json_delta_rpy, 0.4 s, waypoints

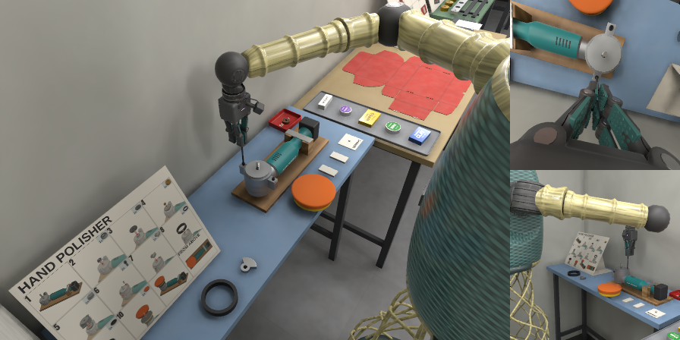R 743 -123 200, 1 0 -100, 1 100 0, 4. Base. Camera 162 527 929, 44 -55 -71, -80 -59 -4

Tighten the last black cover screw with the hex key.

{"arm": {"position": {"x": -1.0, "y": -3.7, "z": -3.3}, "rotation": {"roll": 0.1, "pitch": 0.7, "yaw": -12.9}, "grip": 0.00}}
